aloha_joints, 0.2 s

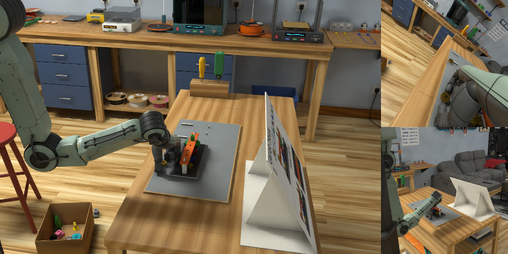R joints 31 2 110 36 -97 -62, 493 -103 7, 2 1 -100, 76 65 2, 20, tips 23 29 129, 23 83 130, 8 53 89, -13 49 80. Torso joints 671. Base. Camera -8 -1076 740, 47 75 -47, 85 -52 1
[0.547, 0.040, 1.918, 0.629, -1.686, -1.086, 0.18, 0.023, 0.029, 0.129, 0.023, 0.083, 0.130, 0.008, 0.053, 0.089, -0.013, 0.049, 0.080, 0.671, 0.000, 0.000, 0.000]

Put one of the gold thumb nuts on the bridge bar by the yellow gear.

[0.547, 0.040, 1.918, 0.629, -1.686, -1.086, 0.14, 0.022, 0.032, 0.129, 0.023, 0.080, 0.130, 0.008, 0.053, 0.089, -0.013, 0.049, 0.080, 0.671, 0.000, 0.000, 0.000]
